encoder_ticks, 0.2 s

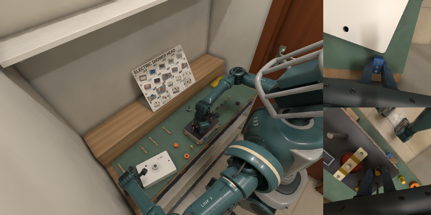R joints 87 5 -95 97 -94 85 -148, 368 63 98, 0 -1 -100, -86 50 0, 20. L joints 73 85 -93 84 -89 70 -100, 377 563 31, 0 0 -100, -99 14 0, 19. Torso joints 379. Base. Camera 48 534 936, 56 -38 -74, -66 -74 -13
3034,2102,963,3148,981,3017,368,20,2884,3015,988,3000,1033,2848,914,19,379,0,0,2048

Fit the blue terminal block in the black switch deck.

3049,2106,976,3156,996,3029,371,20,2899,3026,1003,3013,1030,2876,916,0,379,0,0,2048
